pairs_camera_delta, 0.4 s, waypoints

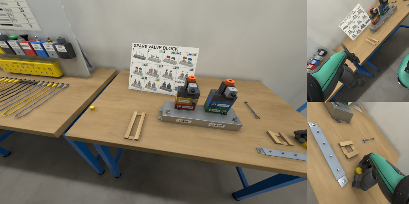R 650 190 461, -2 77 64, -37 -60 71, 11, tips 17 28 107, 18 65 108, 6 44 74, -10 40 66, -22 39 59. L -351 60 112, -2 77 64, -40 58 -71, 55, tips 15 -12 124, 24 -81 125, 6 -82 126, -9 -40 66, -22 -39 59. Base. Camera 428, 2 -76 -65

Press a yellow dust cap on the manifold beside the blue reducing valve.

R: position x=+0 y=+0 z=+0 grip=-11 thumb thumb_x=+1 thumb_y=+9 thumb_z=-5 index index_x=+2 index_y=-13 index_z=-6 middle middle_x=+0 middle_y=+0 middle_z=-4 ring ring_x=+0 ring_y=+0 ring_z=-3 little little_x=+1 little_y=+0 little_z=-2 | L: position x=+0 y=+0 z=+0 thumb thumb_x=+0 thumb_y=+0 thumb_z=+0 index index_x=+0 index_y=-1 index_z=+0 middle middle_x=+0 middle_y=+0 middle_z=+0 ring ring_x=+0 ring_y=+0 ring_z=-1 little little_x=+0 little_y=+0 little_z=+0 | base forward=+0 left=+0 turn_left=+0.0
